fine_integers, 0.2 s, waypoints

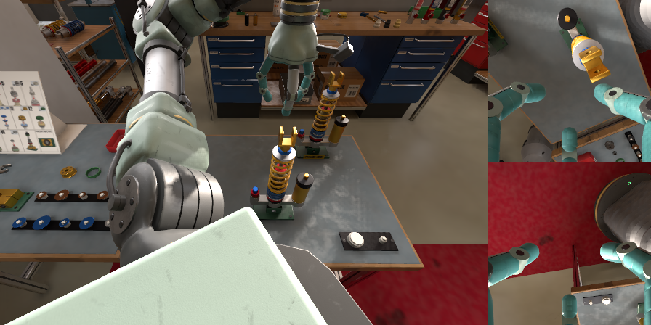R 335 -373 1131, 0 0 -100, -34 94 0, 73, tips 0 -44 146, 39 22 146, -38 22 146. L 336 382 1132, 0 0 -100, -49 -87 0, 58, tips 0 37 146, 32 -18 146, -32 -19 147. Base. Head 61 48. Camera 62 69 1371, 32 59 -74, 88 -48 0
33463,-37303,113103,5449,-30925,-1,7272,0,-4439,14631,3877,2217,14635,-3827,2176,14615,33603,38236,113163,30382,-7957,-22,5838,0,3724,14623,3233,-1830,14618,-3213,-1870,14653,0,0,0,10672,8317

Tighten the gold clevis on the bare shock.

33485,-37305,113097,5449,-30924,-10,7284,0,-4458,14633,3855,2242,14642,-3845,2195,14616,35963,40447,114836,30389,-7955,-22,5896,0,3780,14640,3267,-1840,14624,-3240,-1894,14660,1,-1,-1,10664,8320
